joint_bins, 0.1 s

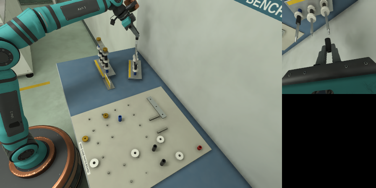R joints -7 12 75 -29 66 50, 887 -1 245, 49 -39 -78, 61 79 0, 16. Base. Camera 304 -654 701, 48 45 -75, 76 -64 10

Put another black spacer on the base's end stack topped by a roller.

128 128 128 128 128 128 1 128 128 128
